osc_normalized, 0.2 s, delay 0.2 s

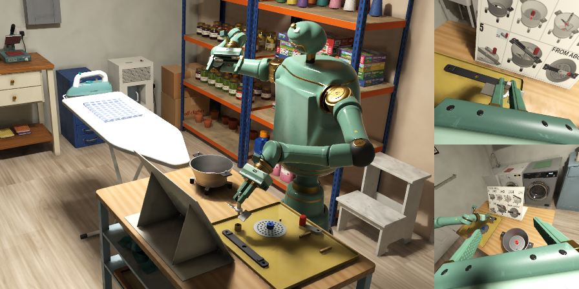R 411 -90 453, 58 67 -46, 73 -68 -7, 110. L 531 375 130, 73 22 -64, 29 -96 0, 12. Base. Camera 1212 1718 967, -37 -84 -39, -92 39 4

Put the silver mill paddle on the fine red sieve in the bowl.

[0.000, 0.000, 0.000, 0.000, 0.000, 0.000, -1.00, 0.001, 0.006, 0.002, 0.000, 0.000, 0.000, 1.00, 0.000, 0.000, 0.000]
